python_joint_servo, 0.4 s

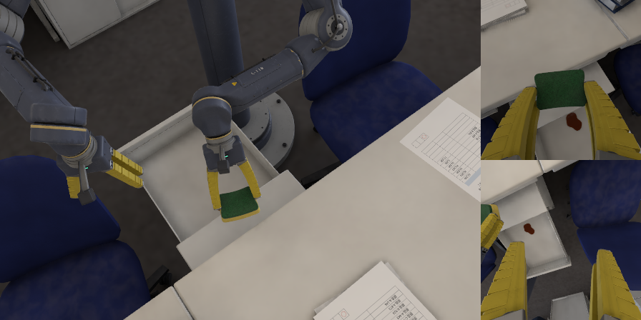R joints 69 27 -69 73 107 -116 75, 703 -203 916, 0 0 -100, 10 -99 0, 110. L joints 42 13 -64 83 37 -97 102, 688 63 763, 59 14 -80, 23 -97 0, 78. Camera 1138 160 1751, -49 -7 -87, 3 99 -10
right.servo_j([1.203, 0.464, -1.203, 1.269, 1.876, -2.027, 1.303])
right.gripper.move(0.110)
left.servo_j([0.738, 0.228, -1.123, 1.446, 0.646, -1.692, 1.788])
left.gripper.move(0.078)

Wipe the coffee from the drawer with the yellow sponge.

left.servo_j([0.601, 0.219, -1.177, 1.619, 0.574, -1.814, 1.899])
left.gripper.move(0.077)
